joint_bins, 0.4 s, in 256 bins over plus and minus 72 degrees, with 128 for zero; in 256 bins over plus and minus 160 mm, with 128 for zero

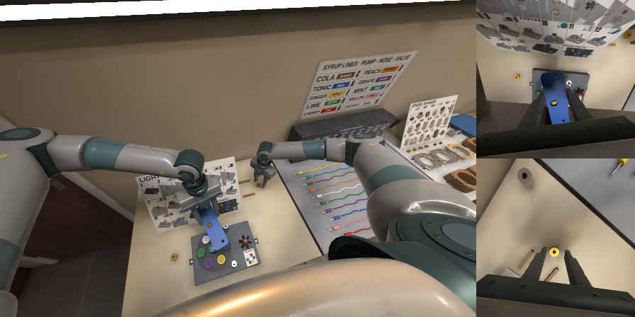R joints 58 44 -91 95 -116 70 -64, 552 -275 39, 0 0 -100, -87 -49 0, 46. L joints 83 19 -105 125 -96 75 -60, 366 21 224, -18 -3 -98, 23 -97 -2, 54. Torso joints 941. Base. Camera 131 -23 812, 62 -18 -76, -28 -96 0

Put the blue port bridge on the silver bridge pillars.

128 128 128 129 127 128 129 91 119 116 120 122 119 125 120 87 128 128 128 128
